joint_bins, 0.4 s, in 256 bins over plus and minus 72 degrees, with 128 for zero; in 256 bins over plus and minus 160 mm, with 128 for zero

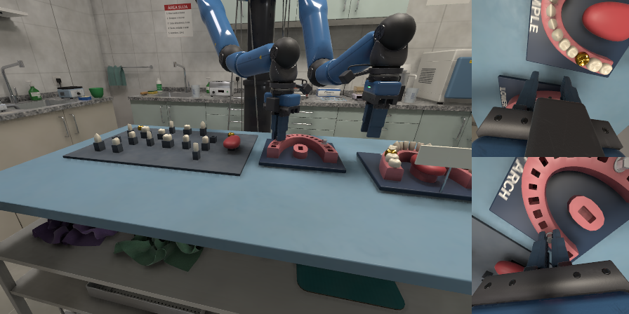R joints -39 38 60 0 -97 79, 521 147 960, 0 0 -100, 64 77 0, 11. L joints 20 25 89 0 -113 70, 542 382 997, 0 0 -100, 100 0 0, 41. Torso joints 780. Base. Camera 1162 164 1151, -90 -21 -38, -23 97 0

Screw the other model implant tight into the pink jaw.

128 128 128 128 128 202 1 128 128 128 128 128 128 110 128 128 128 128
